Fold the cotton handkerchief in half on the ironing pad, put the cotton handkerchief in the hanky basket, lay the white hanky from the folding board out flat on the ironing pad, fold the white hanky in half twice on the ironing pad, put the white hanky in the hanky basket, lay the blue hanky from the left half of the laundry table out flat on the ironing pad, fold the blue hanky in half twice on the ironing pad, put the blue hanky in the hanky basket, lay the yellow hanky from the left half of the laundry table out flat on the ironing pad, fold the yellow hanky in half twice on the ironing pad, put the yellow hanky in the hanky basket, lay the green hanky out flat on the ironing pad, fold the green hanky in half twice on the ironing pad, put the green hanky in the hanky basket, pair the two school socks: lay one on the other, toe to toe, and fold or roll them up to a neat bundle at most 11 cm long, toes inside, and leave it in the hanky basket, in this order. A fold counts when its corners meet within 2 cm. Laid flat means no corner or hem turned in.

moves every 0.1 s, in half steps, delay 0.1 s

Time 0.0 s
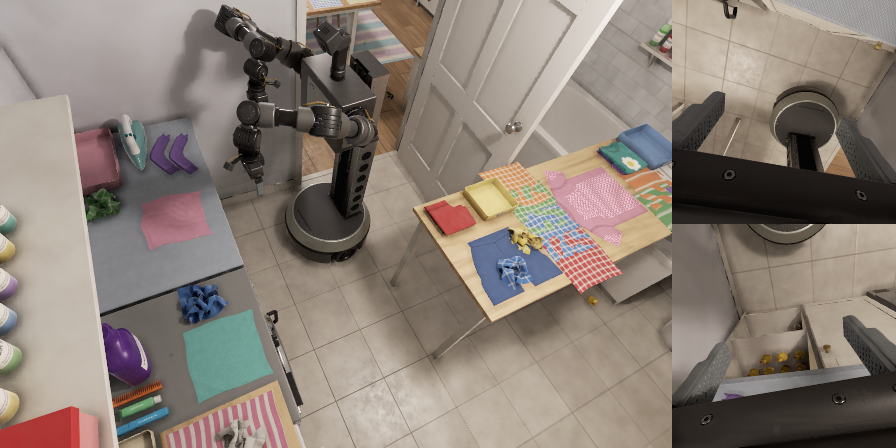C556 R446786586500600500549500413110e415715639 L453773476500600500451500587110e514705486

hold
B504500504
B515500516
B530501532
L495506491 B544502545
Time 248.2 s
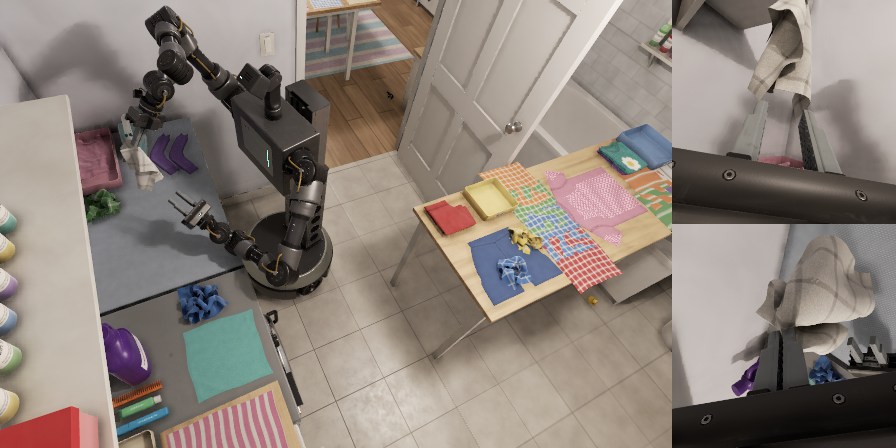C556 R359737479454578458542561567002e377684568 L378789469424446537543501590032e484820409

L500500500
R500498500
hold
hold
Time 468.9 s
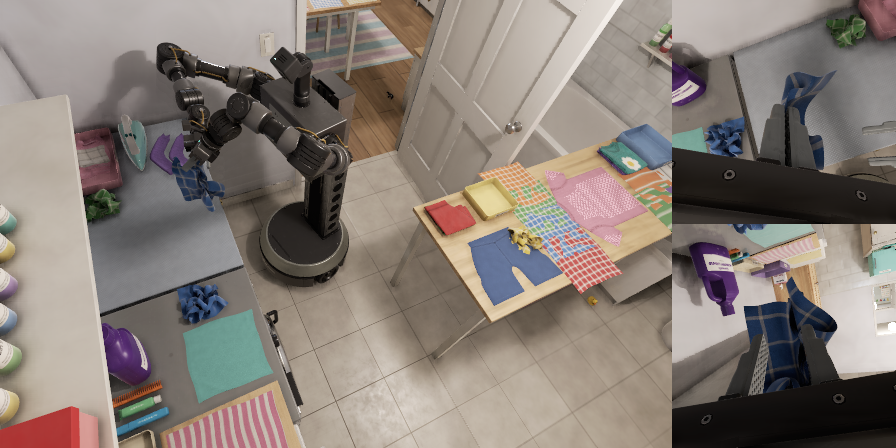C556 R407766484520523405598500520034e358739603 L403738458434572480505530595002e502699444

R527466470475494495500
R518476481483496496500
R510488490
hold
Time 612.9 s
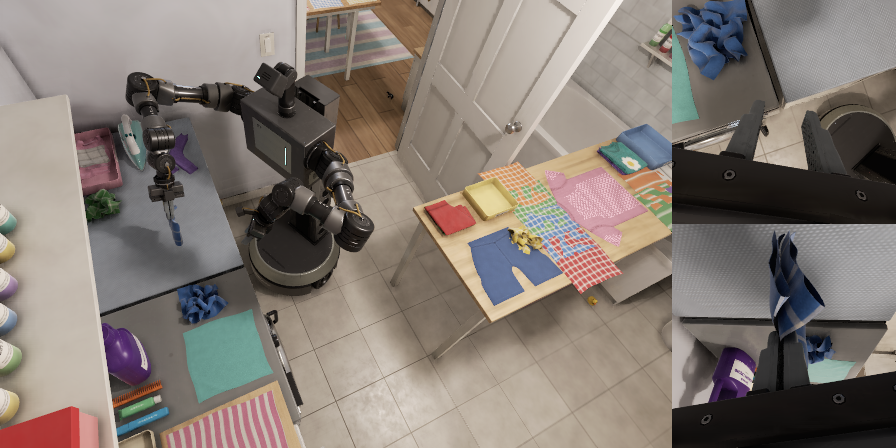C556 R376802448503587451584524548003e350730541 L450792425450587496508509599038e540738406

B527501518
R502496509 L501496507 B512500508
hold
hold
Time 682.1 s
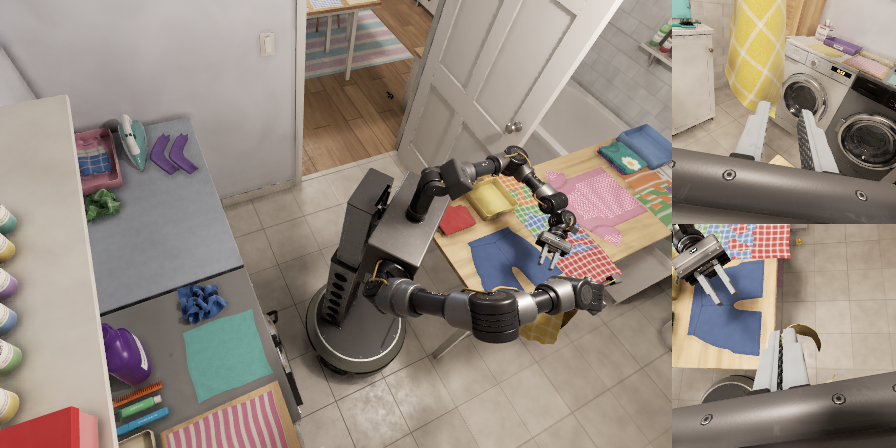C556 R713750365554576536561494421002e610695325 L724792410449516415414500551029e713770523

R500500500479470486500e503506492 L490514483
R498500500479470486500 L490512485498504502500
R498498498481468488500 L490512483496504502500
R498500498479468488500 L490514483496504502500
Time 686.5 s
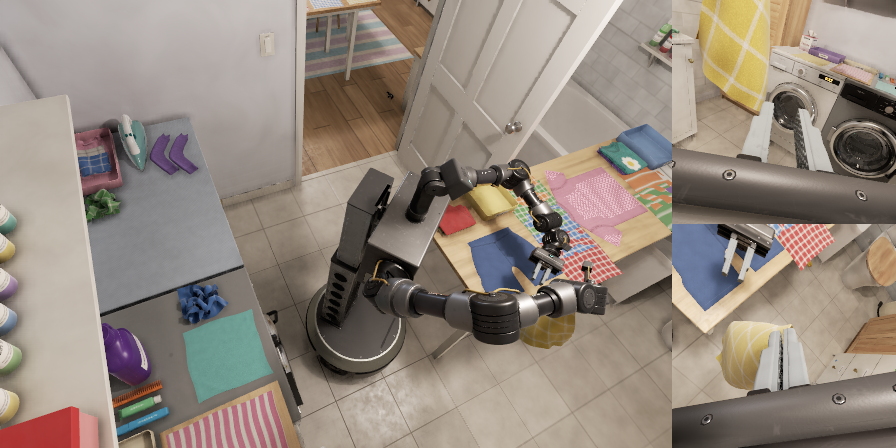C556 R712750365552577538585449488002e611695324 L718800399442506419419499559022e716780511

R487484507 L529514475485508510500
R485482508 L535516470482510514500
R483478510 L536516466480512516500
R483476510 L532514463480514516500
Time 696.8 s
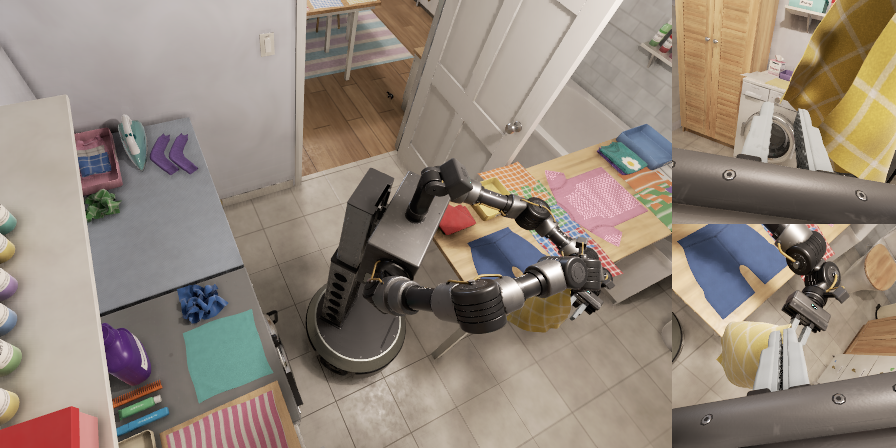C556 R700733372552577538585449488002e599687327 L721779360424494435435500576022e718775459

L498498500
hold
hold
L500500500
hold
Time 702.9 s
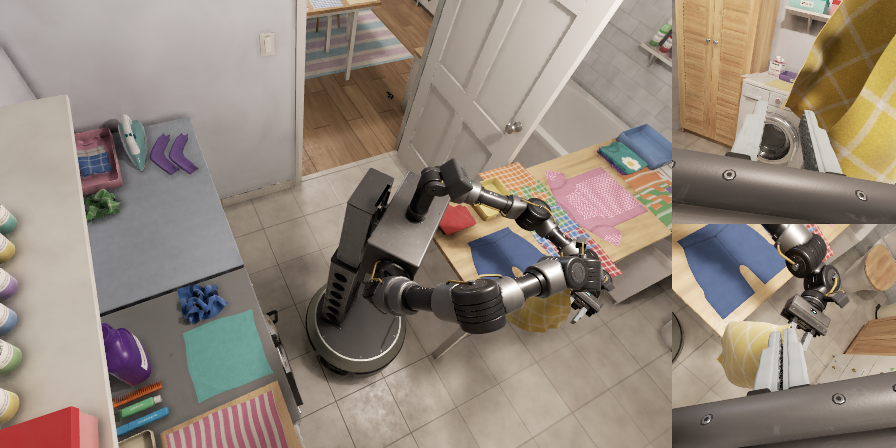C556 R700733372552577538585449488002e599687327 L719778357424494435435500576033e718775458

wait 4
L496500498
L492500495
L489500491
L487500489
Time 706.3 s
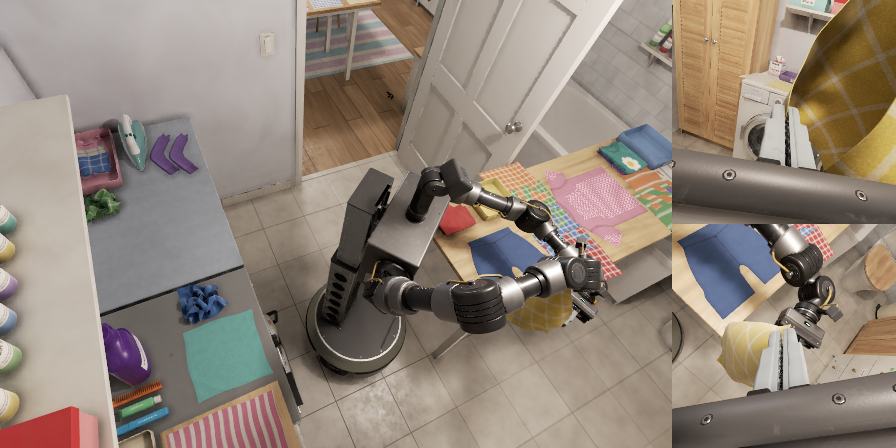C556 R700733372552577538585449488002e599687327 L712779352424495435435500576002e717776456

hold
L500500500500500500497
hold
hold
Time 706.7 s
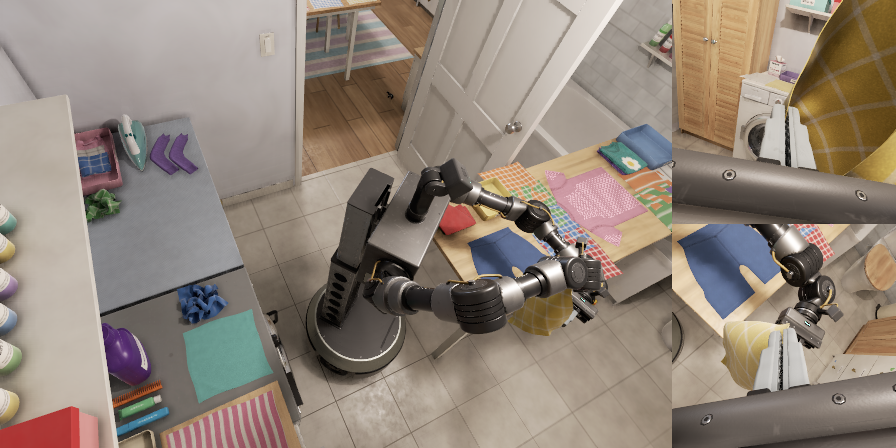C556 R700733372552577538585449488002e599687327 L712779352424495435435500576002e717775456

L500498500500500500504
hold
L498500500
hold
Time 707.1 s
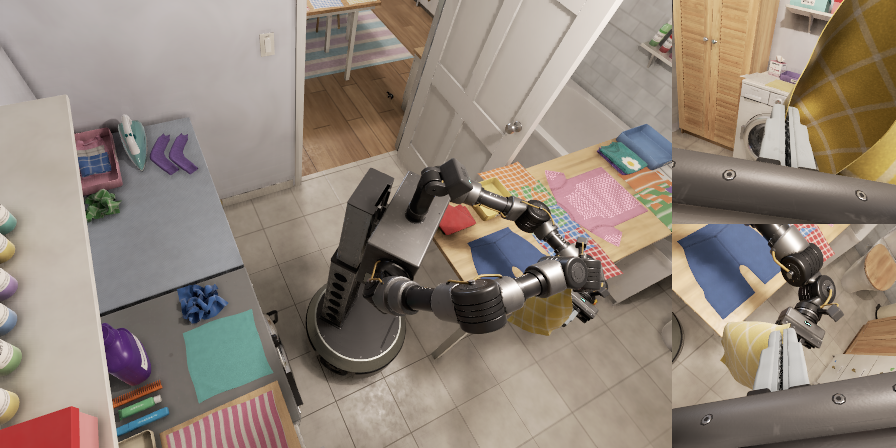C556 R700733372552577538585449488002e599687327 L712778352424495435435500576002e717775456

hold
hold
hold
hold
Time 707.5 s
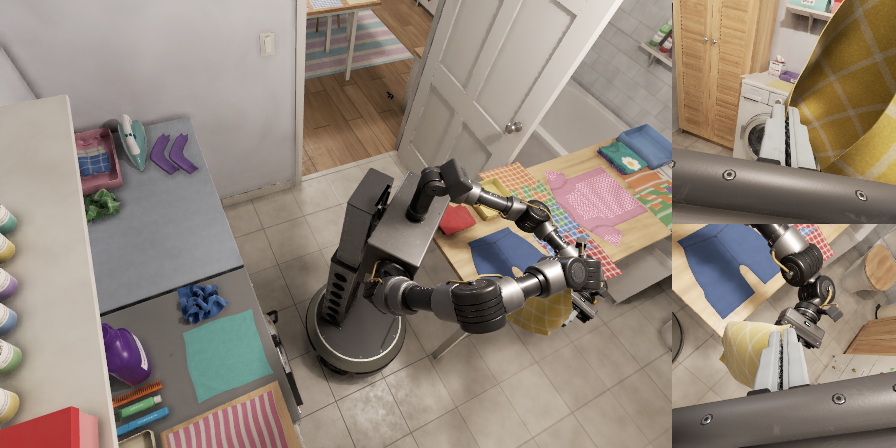C556 R700733372552577538585449488002e599687327 L712779352424495435435500576002e717775456

hold
hold
hold
hold
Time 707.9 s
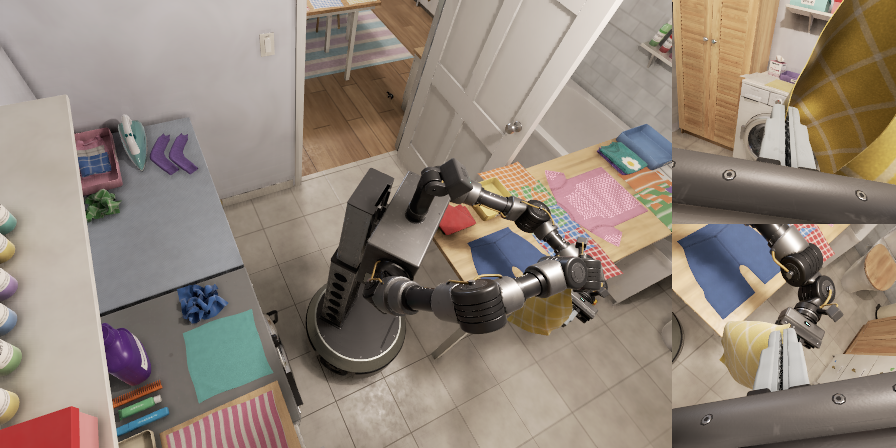C556 R700733372552577538585449488002e599687327 L712779352424495435435500576002e717775456

hold
hold
hold
hold
R497504494 L503494510502496496500
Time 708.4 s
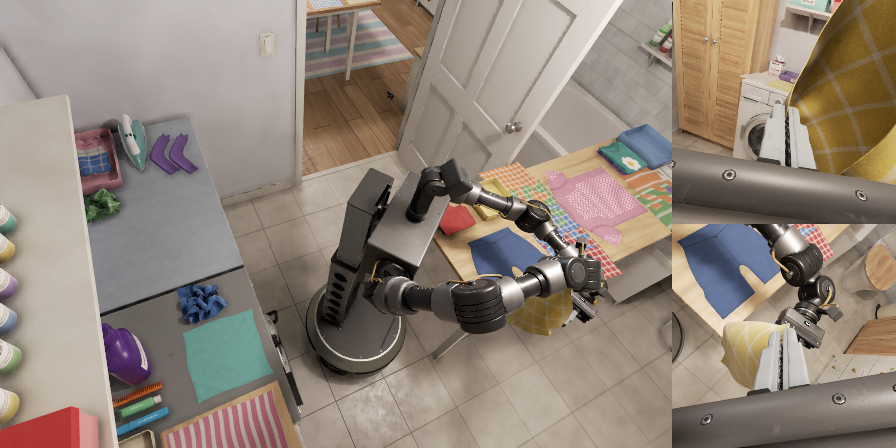C556 R700733372552577538585449488002e599687327 L712779352424495435435500576002e717775456

R495510487498498498500 L508490521505490490500
R492514479499496494500 L514484534510484483500
R490518477501494494500 L516482542512482479500
R491520471501496494500e490522459 L519480548513480477500e513432582
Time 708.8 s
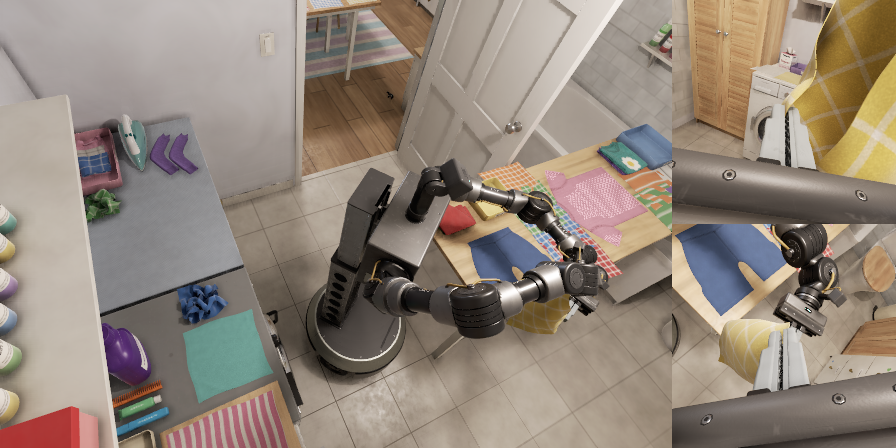C556 R699736369553575539584446490002e597688323 L714776358431506428428503569002e720769468

R491522471501496494500e495526455 L519480548515480477500e506430579
R491520471499496494500e492524459 L519478548515480477500e500432574
R491520473499496494500e488518466 L517478546515480477500e495436566
R493524475501496494500e489518471 L513472544516480482500e489436561
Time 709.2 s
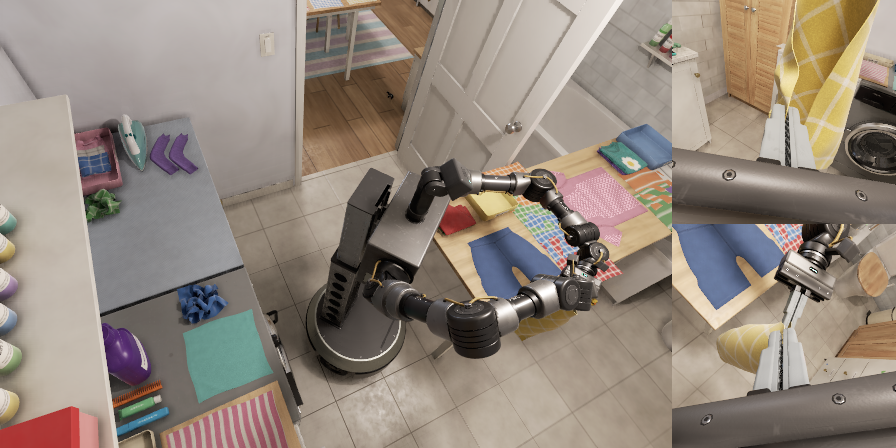C556 R697740362555573541582443493002e595693315 L718772367445524420419509558002e721755484

R496526477503496494500 L508466539518480486500
R498530482503494492500 L503462532521478488500
R500532484503496492500 L497458528523478492500
R502534484505496492500 L491454523525478495500
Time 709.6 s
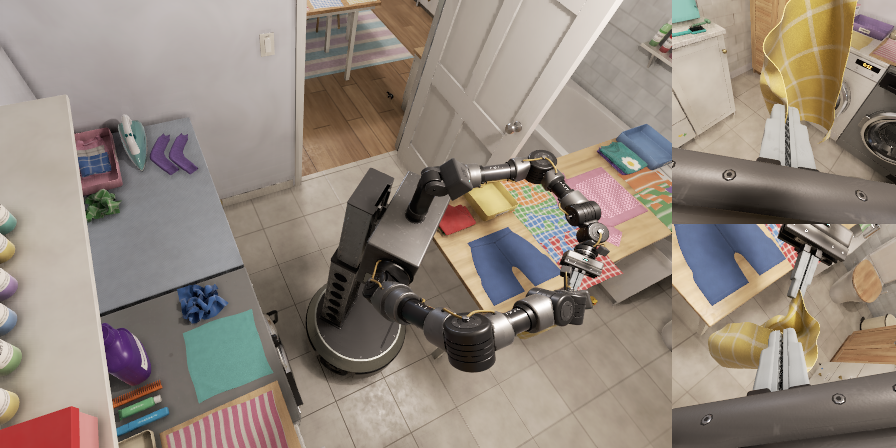C556 R696745359557570543579439494002e594696310 L720765374458537417413509548002e719745492

R502532486505496492500 L489454523525478497500
R501534488505496492500 L489454523524476499500
R503532486505496492500 L492454521524476499500
R503532488505496492500 L492454521524478499500
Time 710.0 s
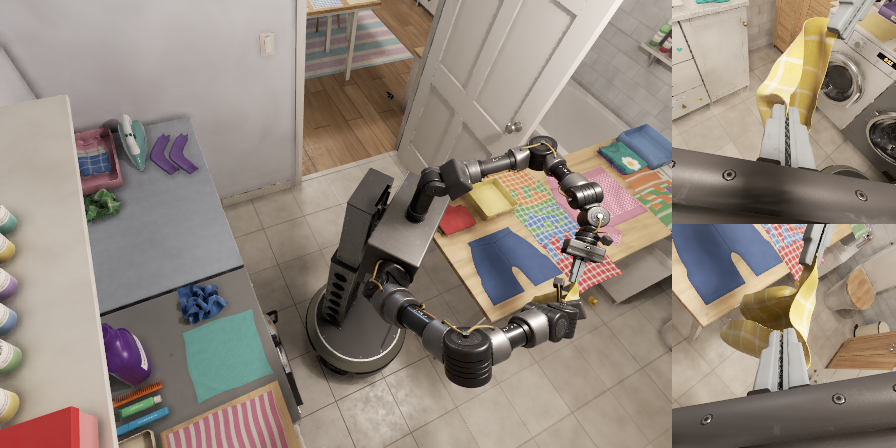C556 R697752356559565547576435494002e593702304 L718756379473552419406504534002e714732496

R503532488505496492500 L490454521524480499500
R501530488503498492500 L490458521522480498500e464432496
R501526490503498492500 L490462519520482498500
R501518492503498494500 L492470515514486500500
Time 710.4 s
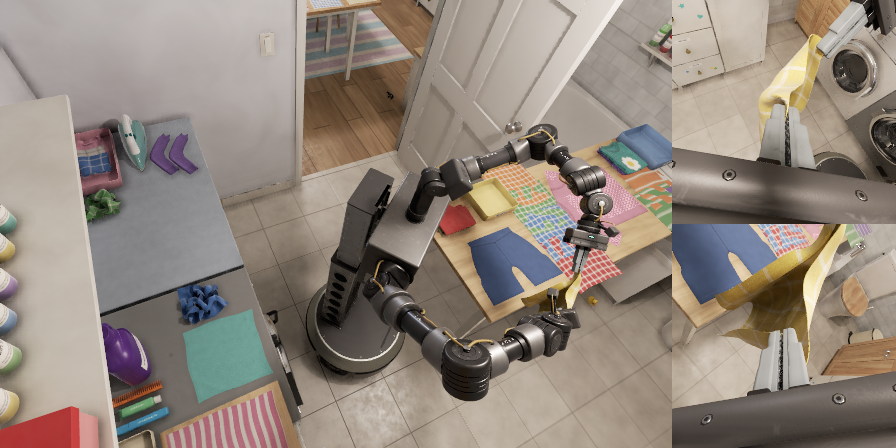C556 R698759354562561550573432494002e594708299 L716747383485565425402501520002e708719496

R502514496502498496528 L497480510510490499500
R502508498 L501492506
L502498502502498500500
R500500500
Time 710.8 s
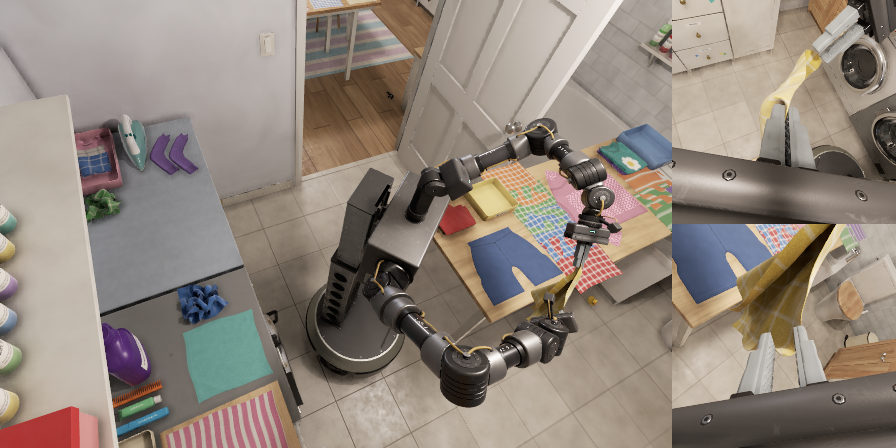C556 R698761353562559552571430494027e594711296 L715743385490569429401500514002e704712495

hold
hold
hold
hold
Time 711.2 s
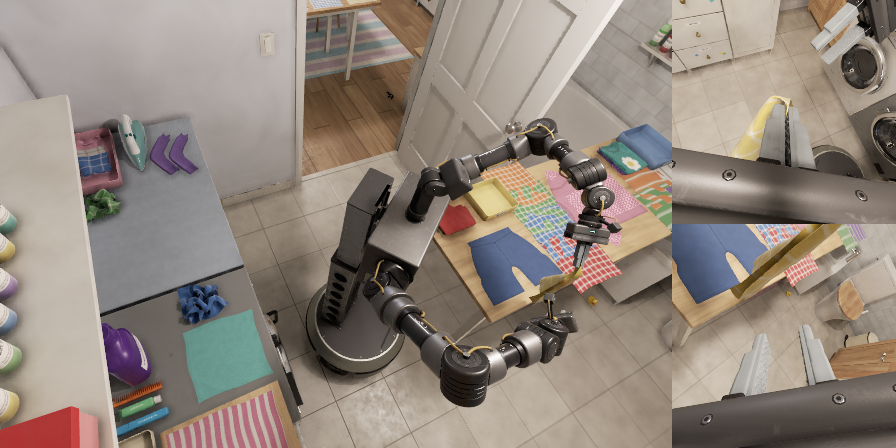C556 R698761353562559552571430494030e594711296 L715743385490569429401500514002e704712495

hold
hold
hold
hold
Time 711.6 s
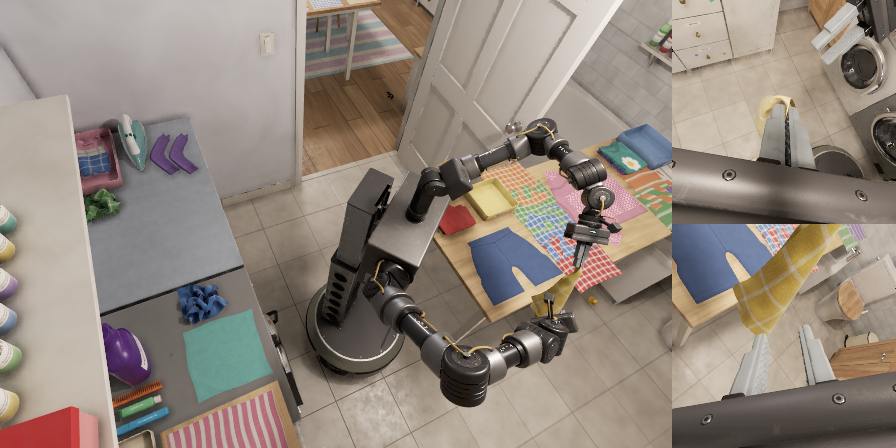C556 R698761353562559552571430494030e594711296 L715743385489569429401500514002e704712495

hold
hold
R489498493506506505500 L500498500500498502500
R476494483511512509500e471498491
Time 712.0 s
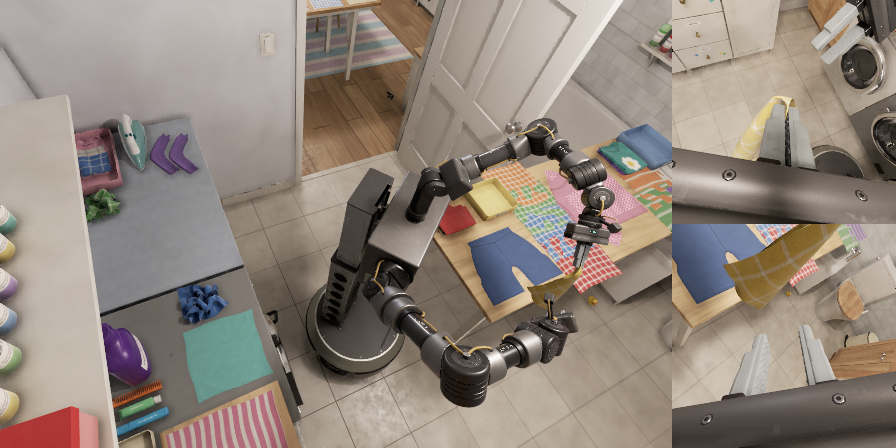C556 R698761353562559552571430493030e594711296 L715743385489569429401500514002e704712495

R461492472517518514500e456500483 L500498498502496504500
R454490465520522516500e449514472 L500498496502494504500
R454492465524524519500e449528466 L500500496502494504500
R459494467524526521500e453524473 L500500496500494504500
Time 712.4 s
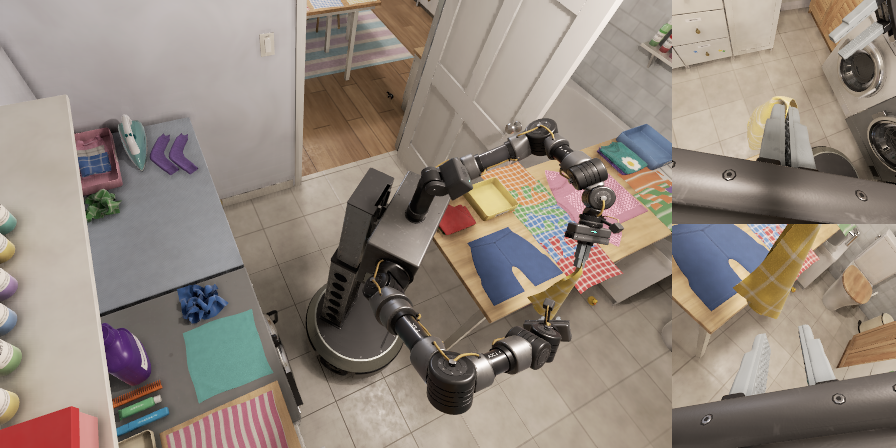C556 R688759346564558550576441472030e583714291 L715743385490570429401497511002e704712494

R470498477524526521500 L502500498499494506500
R479502486524526519500 L504498500499494506500
R487506491524526517500 L504498500501494506500
R493506491526526517500 L502498498501492506500
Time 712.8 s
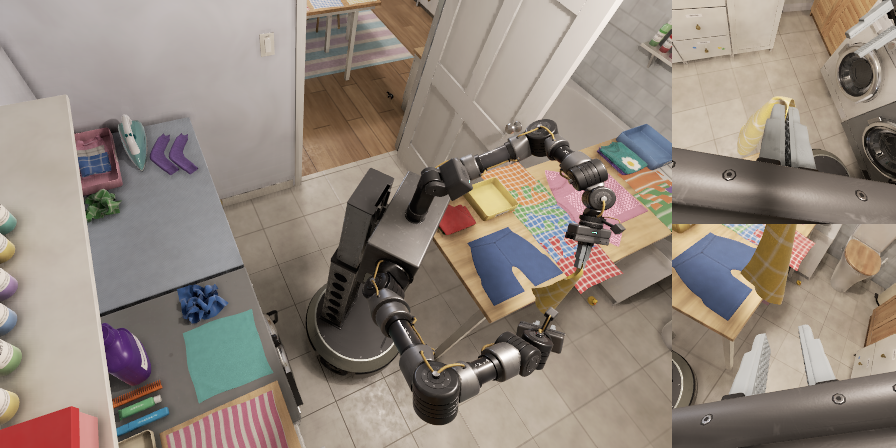C556 R684759342565558549576457451030e578716288 L716743384490569428400493507002e704712494

R495508491526524517500 L500498496502492504500
R495508491524524517500 L502500496500494504500
R497508494524524517500 L502498498499494506500
R496506496524526517500 L502498498499494506500
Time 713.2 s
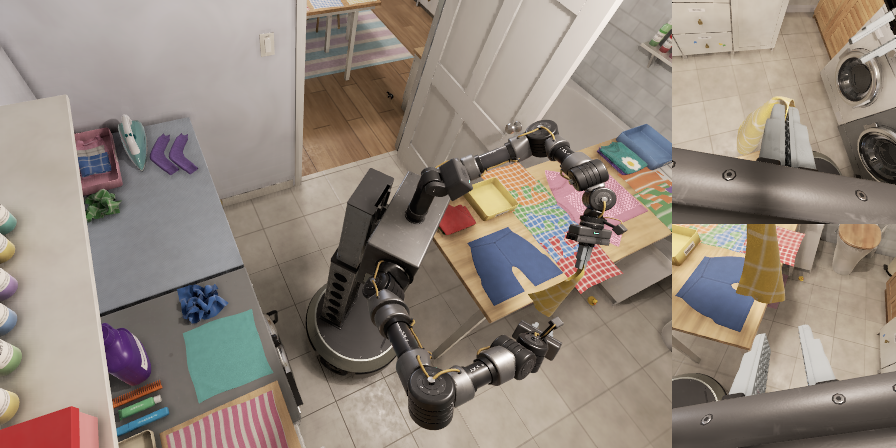C556 R683761341567557548569476432030e576719286 L716743383491569428401489502002e704712494

R497508494526526517500 L502498498501494506500
R495508493526524517500 L502500498502494504500
R497508492526524517500e494504497 L500500496502494504500
R497508494524526517500 L502500498499494506500
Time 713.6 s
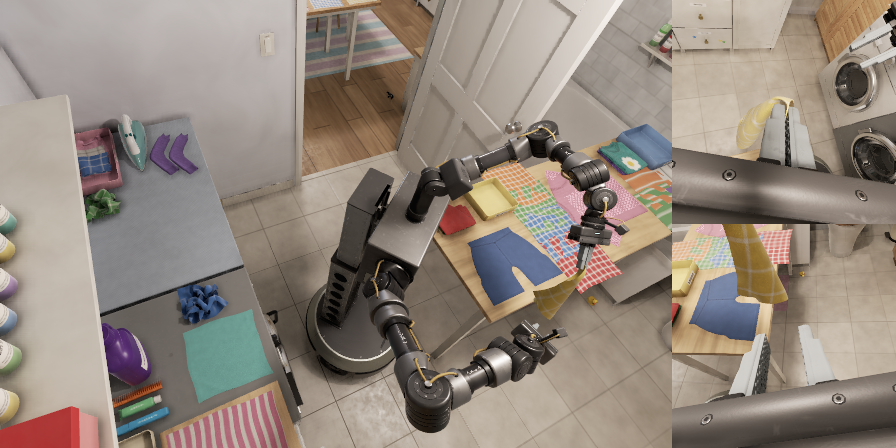C556 R682763339568556546557498418030e575721285 L717743383492569428401486498002e704712493

R496508496524526517500 L502498500499494506500
R496508496524524517500 L504498500499494506500
R497508494526524517500 L502498498502494504500
R497508492526524517500 L502500496501494506500
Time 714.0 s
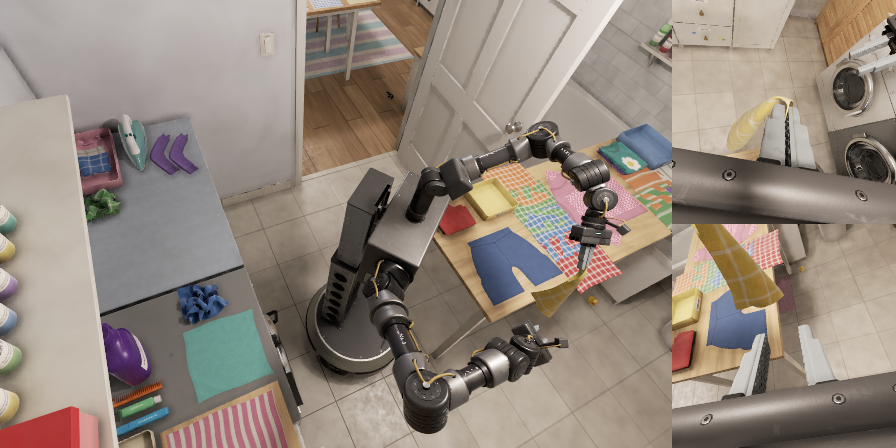C556 R681764338570557544540520411030e574722284 L718743383492569428402482494002e705713493

R497510494526526517500 L500498496501494506500
R498510496527526515500 L502498496499494506500
R498508498527524515500 L502498498500494504500
R498508498527524515500 L502500498500494504500
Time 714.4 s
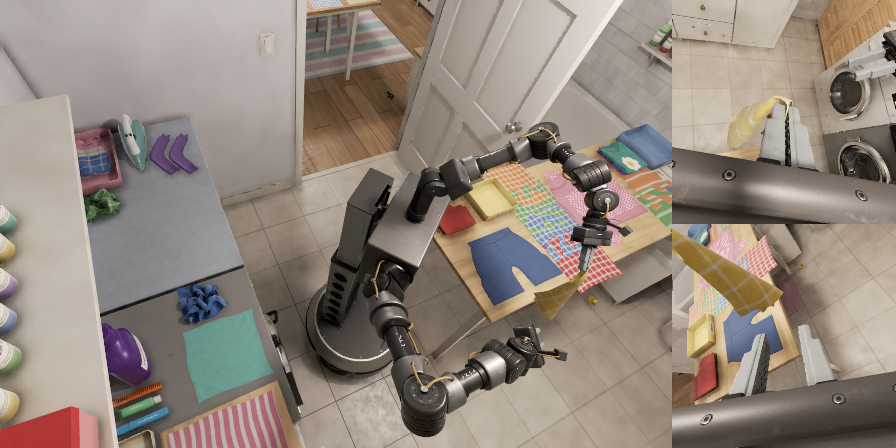C556 R681766337571556542518543412030e573725283 L718742382492569428403477489002e705713491

R500510498527524513500e498502498 L500500498502494504500
R502512500529524513500 L502500498501494506500
R502510502529524511500 L502498498501494506500
R502510502529524511500 L502500498499494506500
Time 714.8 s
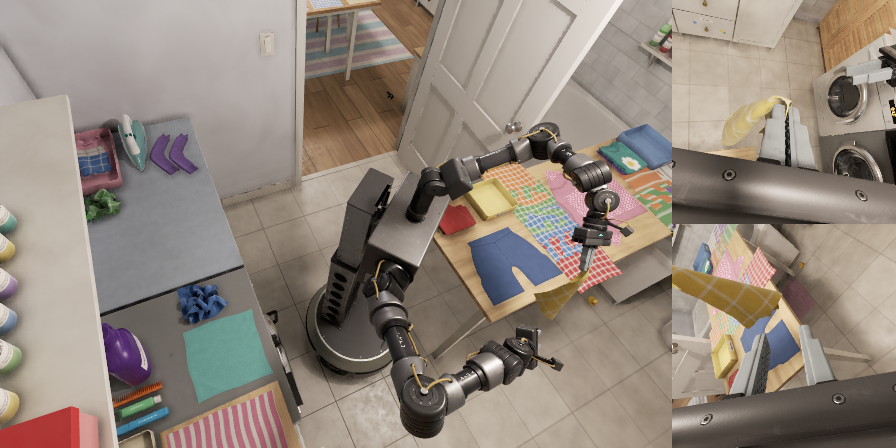C556 R681769337573554541499561421030e573726282 L718742382493569428405474485002e705713491

R504510502531522509500 L502498498500494504500
R506510503531522509500 L502498498502494504500
R506512505531524509500 L502498496501494506500
R506510505529524509500 L502500496501494506500
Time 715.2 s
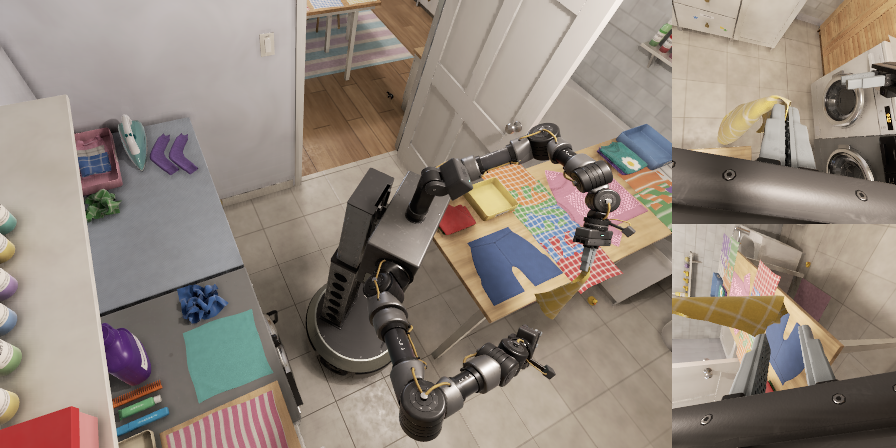C556 R682770337576551540484575436030e573729281 L719742381493569428406471481002e705713490

R506512505529522509500 L502500498499492506500
R506510503529522507500 L502498498500492504500
R506510505531524507500 L502498498500494504500
R506510505531524507500 L502498498499494506500
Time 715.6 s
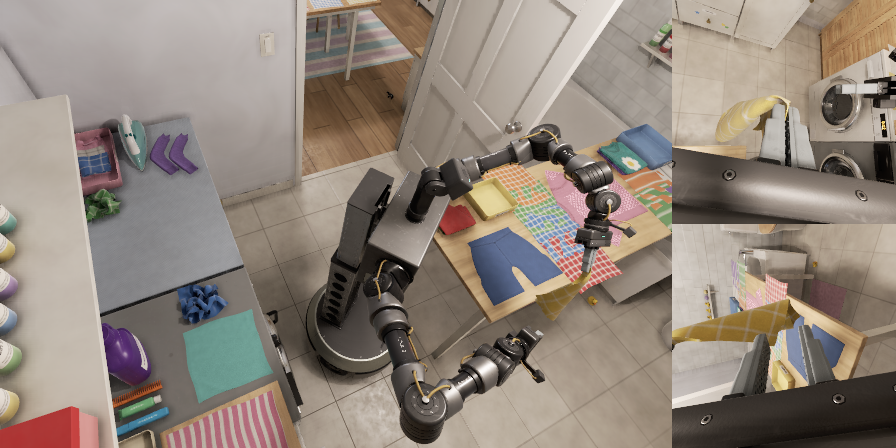C556 R683773338580547538470585457030e574732280 L719742381494569428408468476002e705713490

R506512503531522509500e508504501 L502498498501494506500
R506512503531522509500 L502500498501494506500
R506510505531522507500 L500500498500496504500
R504512504529522507500 L502498498500494504500
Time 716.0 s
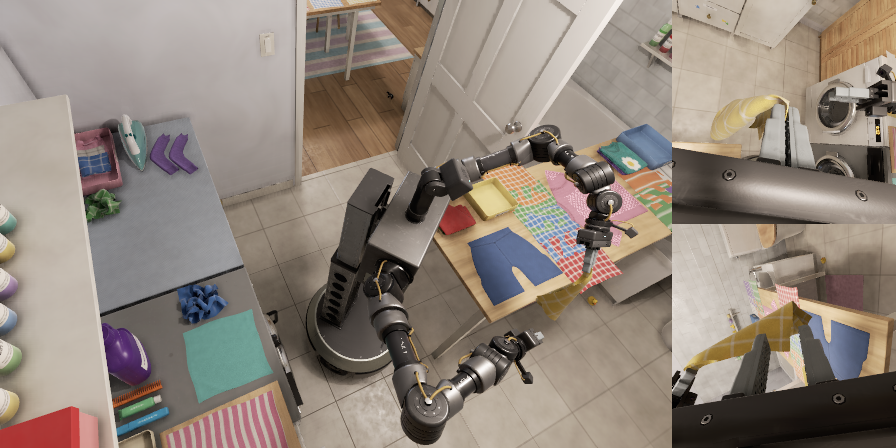C556 R684775339583544535460590483030e575733279 L720742380494569428411464472002e705713489

R506512503529522509500 L502498498501494506500
R506512505531522509500 L502500498501494506500
R506512505533522508500 L502500498499494506500
R508512505534522506500 L502500496499494506500
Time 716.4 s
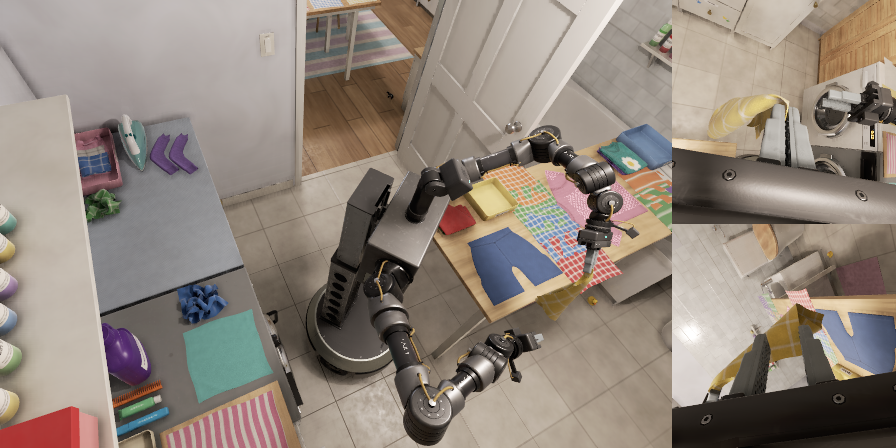C556 R686778340586541530454588514030e578736279 L720742380495569428414460468002e706714488

R508512505534520506500 L502500496499494506500
R508510505534520504500 L502500496499494506500
R509510507534518502500e514516498 L502500498499494506500
R509510507536518500500e514520498 L502500498499494506500
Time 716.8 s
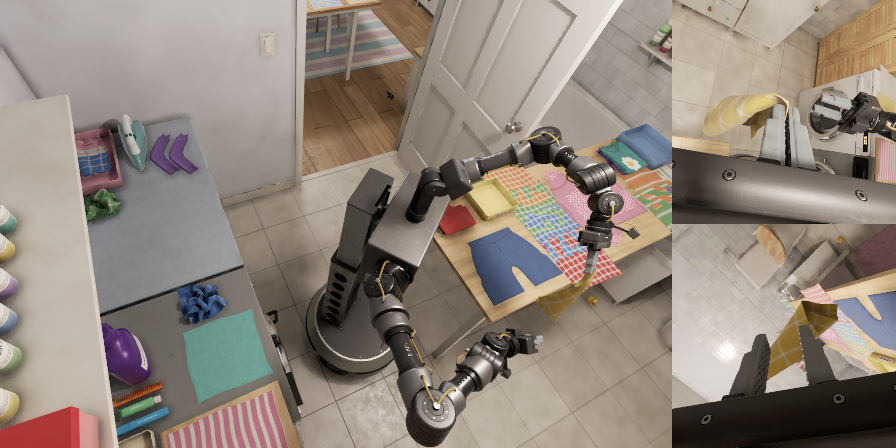C556 R687780340589537528455581538030e580738279 L721742379495569428417457465002e706714487

R511510507536516500500 L502500498500494504500
R511510507536516498500 L502498496500494504500
R511508507534514498500 L502498496501494506500
R509510507536514498500 L502500496501494506500
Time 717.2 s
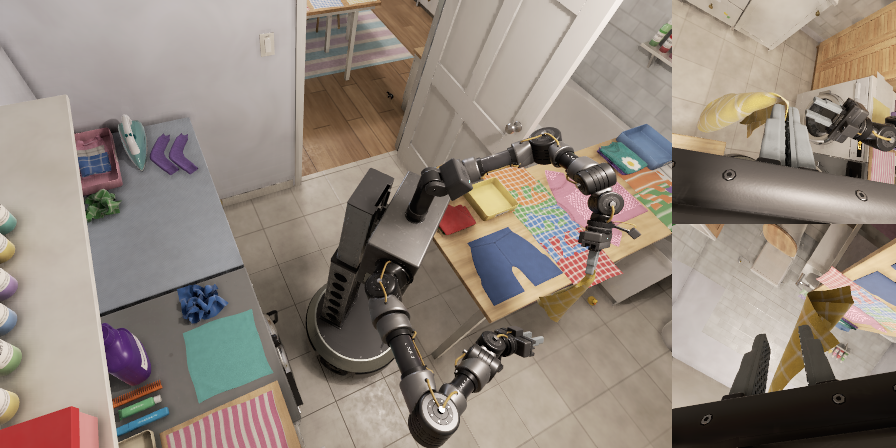C556 R690782342592529525461568562030e583743278 L721742378495569427420454462002e706714487

R511510507537514496500 L502500496499494506500
R511510509537514496500 L504500498499494506500e498496500
R511510509537514496500 L504500498499494506500
R511508507537516496500 L502498498499494506500
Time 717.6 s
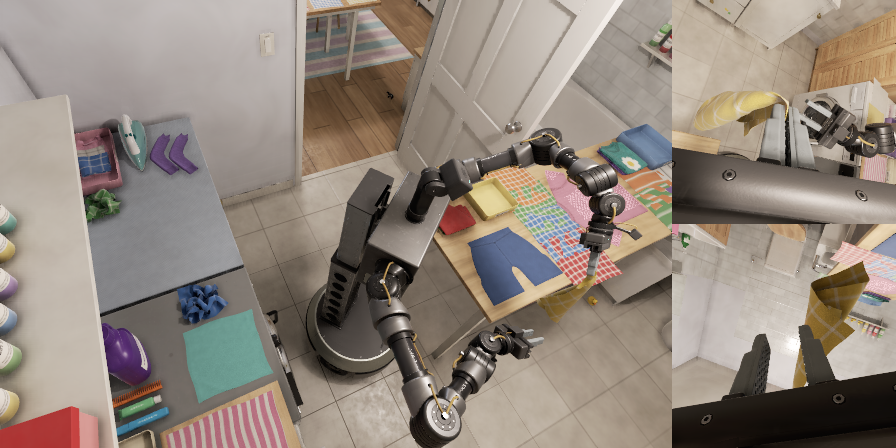C556 R692784344596520522471547583030e588754277 L722742378495569427424450458002e706714486

R510510505537516496500e524542501 L502500498499494506500
R511510507537514496500e527544507 L502500498499494506500
R511510507536514498500e526548505 L502500498500494504500
R511510505536514498500e524556505 L502500498500494504500
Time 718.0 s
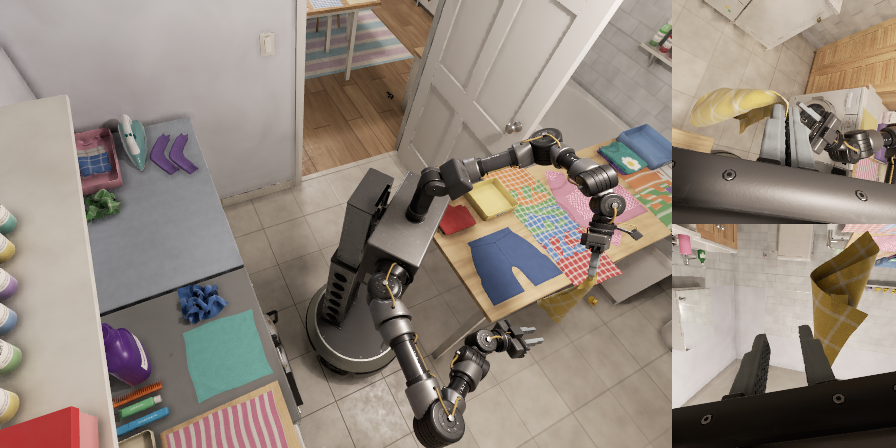C556 R694787345598513517480527594030e592760277 L723742377495568427427448455002e707714486

R510510505535514496500e527558509 L502498496499496506500
R508508505530512497500e523554509 L502498496499496506500
R506506503522510498500e519540508
R504504502514506498500 L500502500502498502500
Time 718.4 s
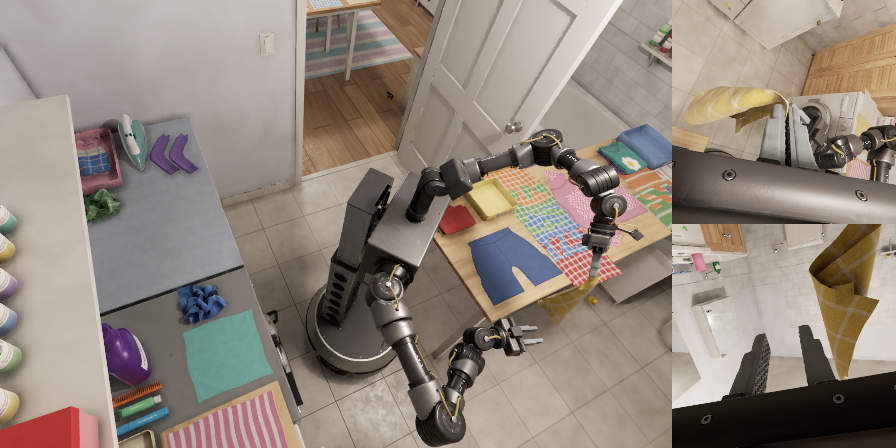C556 R696788346599509510489505599030e597771279 L723742376495568427431445453002e707715485

R502502502508504499500
L500498500500498500500
R500500500
hold
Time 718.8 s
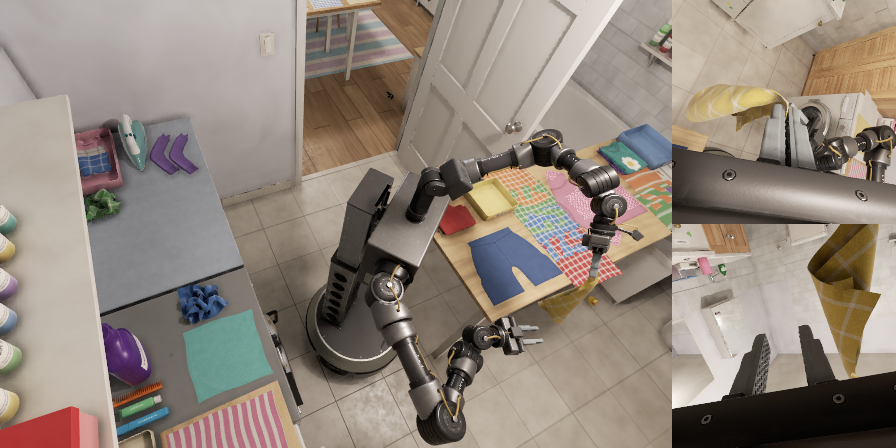C556 R697789346599508508492499600030e599775280 L723742376496568427432445452002e707715485

hold
hold
hold
hold
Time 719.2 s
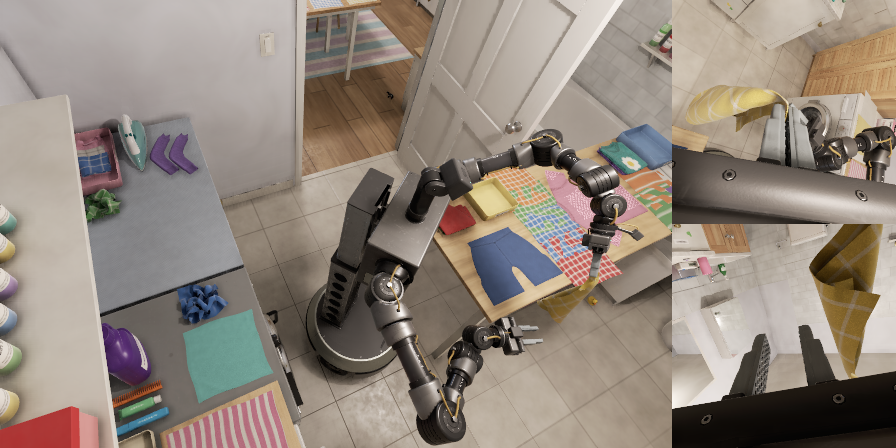C556 R697789346599508508492500600030e599775280 L723742377496568427432445452002e707715485

hold
hold
Re494518499
R500498502e486542500
Re484556502
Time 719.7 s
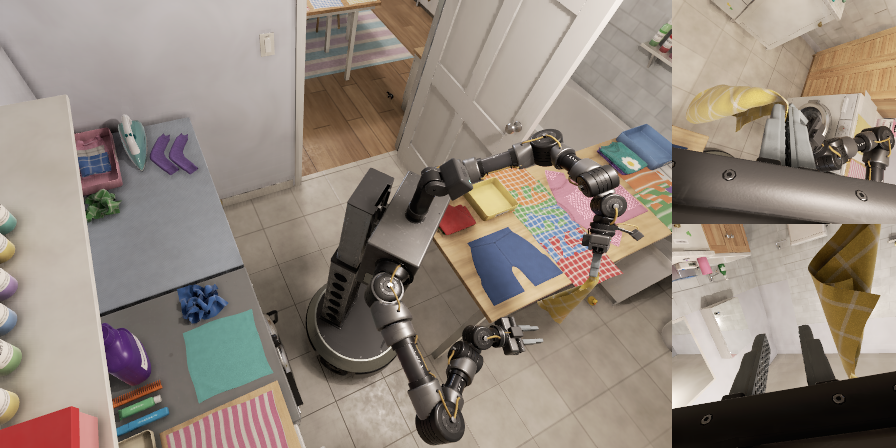C556 R697789346599508508492500600030e598776280 L723742377496568427432445452002e707715485

Re483556504
Re483556506
Re483556508
Re485558510
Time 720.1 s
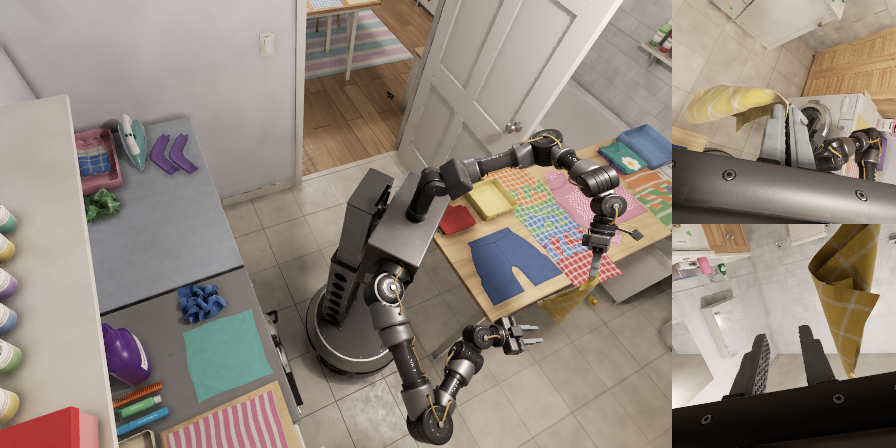C556 R697789346599508508492500600030e595787281 L723742377496568427432445452002e707715485

R500500500e488556515
Re490558517
Re492558521
R500500500500502500500e498550520 L500500496
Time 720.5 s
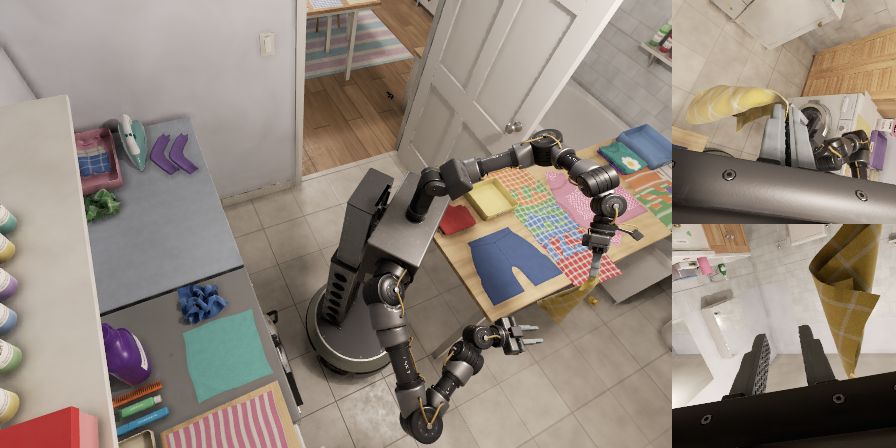C556 R697789346599508508492500600030e592799283 L723742377496568427432445452002e707715485

R500498500500506500500e506534517 L505500490
R502498500500510502500e516520516 L508500483500496500500
R502496498500514504500 L513500475
R502496498499516506500 L513500471500494500500
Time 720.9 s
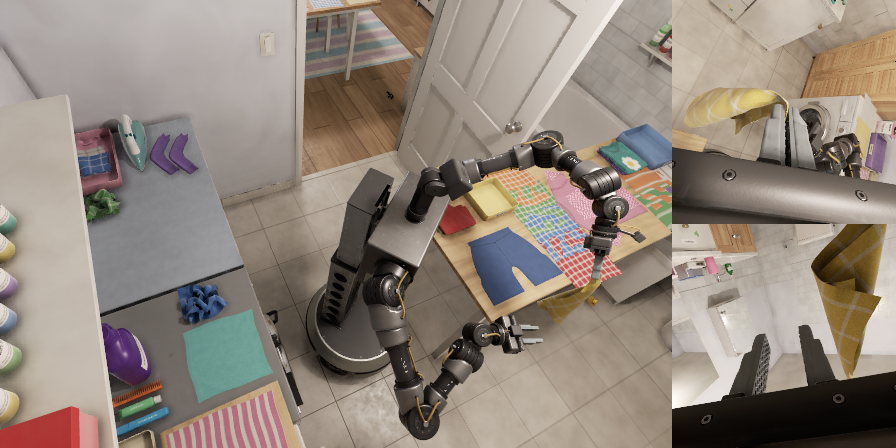C556 R697788346600509502498500600030e595807288 L725742373497568427432445451002e706714481

R502498498501518506500 L513500471500494500500
R502496498500518504500 L513500471500494500500
R502496498500518504500e531558548 L515500473500494500500
R502498502501516506500e534564560 L515500471500494500500
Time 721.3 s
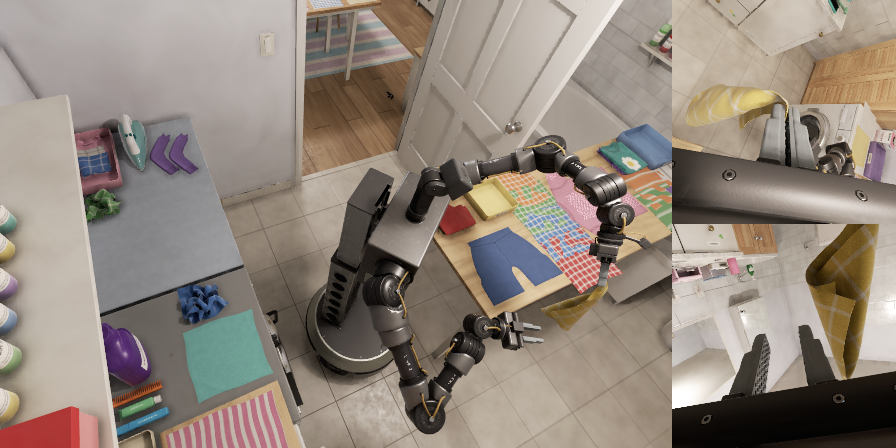C556 R697788345599512491509500600030e600809291 L727742368499568427434445449002e706714477

R502496500501516506500e539560567 L515500471498494500500
R505496494501518506500e542544561 L513498471498494500500
R506496485501522506500e543520547 L513498471500494500500
R511498489501520506500e543500531 L513500471500494500500
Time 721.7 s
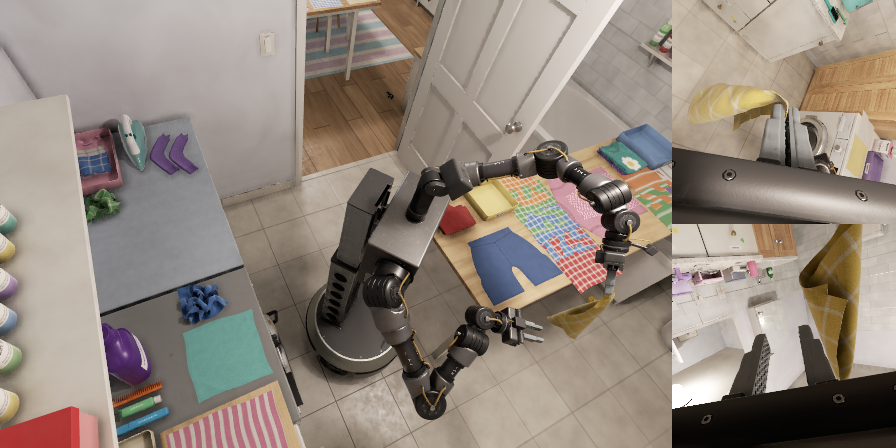C556 R698787345596517478523499597030e609821305 L731742361503568427437444446002e705713468

R515496494500516504500e540488520 L511500469500494500500
R519496494500516504500e538486516 L509500469500494498500
R519496492502514504500e533486516 L507500471500494498500
R519498492502514504500e529488515 L503500468500494500500
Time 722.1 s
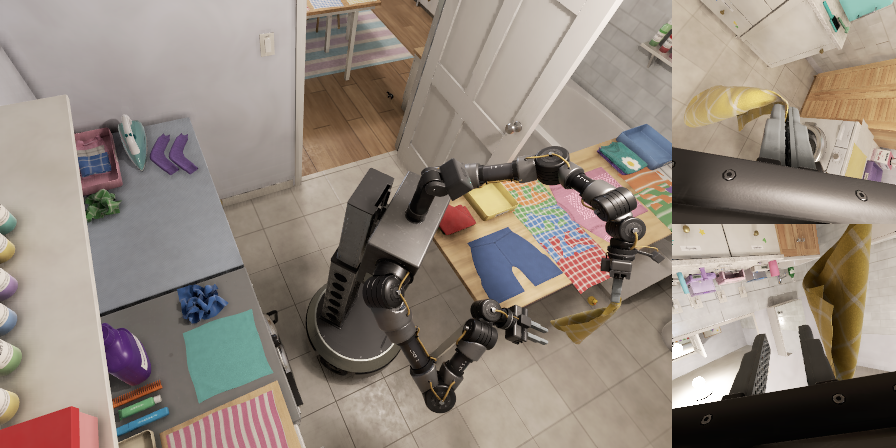C556 R701787343593520468533500595030e615819308 L733742356505568427438445444002e703713463

R517498492502514504500e527486513 L503498468500494500500
R517498494502512504500e527484511 L503500468500494500500
R519498492502512504500e525486513 L503500468498494500500
R519496492502512504500e525484513 L503500468498494500500
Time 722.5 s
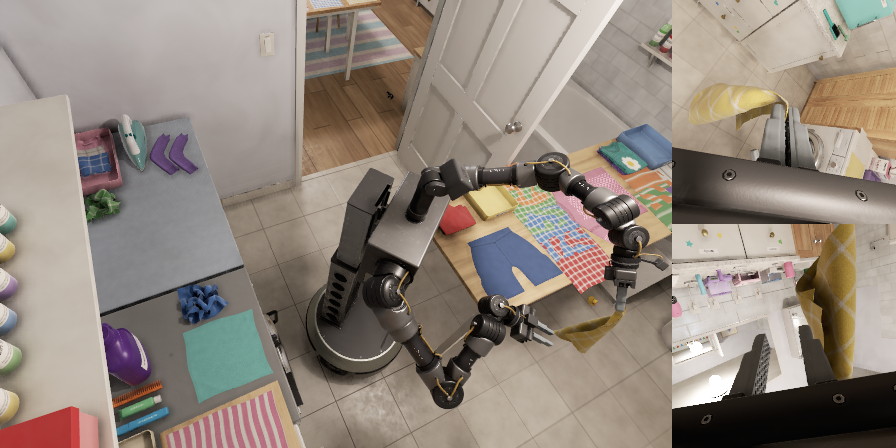C556 R706786341588523459542500591030e622815311 L733742348508568427441445441002e700713454

R517496494502512504500e525484513 L503500470500494500500
R517496494502514502500e525484513 L503498470
R517496492502514502500e525484513 L501500468500494500500
R517496494502512504500e521484510 L501500470
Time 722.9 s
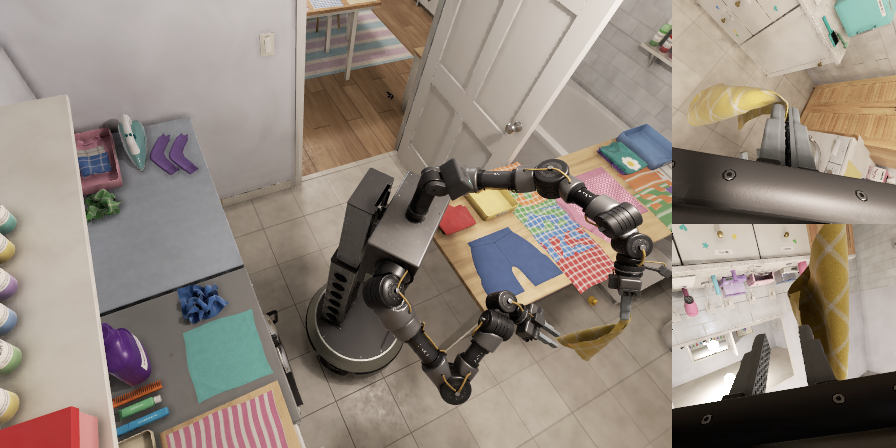C556 R709785340584525452549500587030e626813313 L734742343510568428443445440002e698713448

R515496494502510504500e517480506 L501500472500494500500
R513498495502508502505 L500498478
R508498497500506500500 L500498484
R504500498500504500500 L501500490500498498500
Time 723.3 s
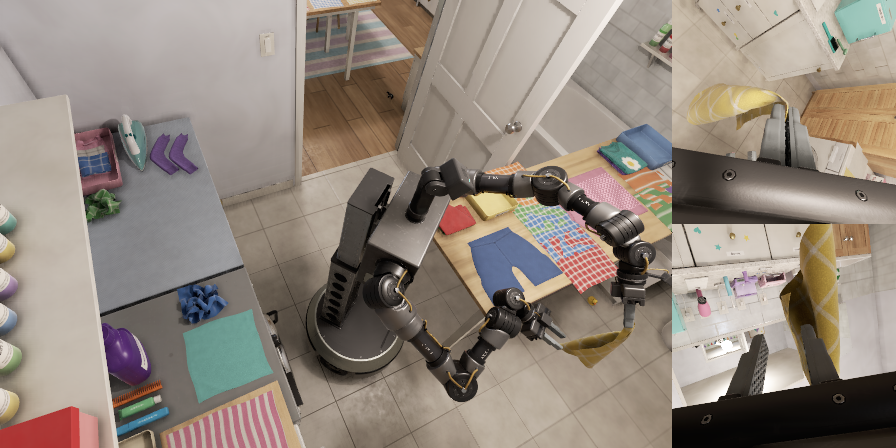C556 R712785338580527446556500583035e630808314 L734742337513568428445445438002e694714440

R502500498500502502497
hold
R500500500500500500500
hold
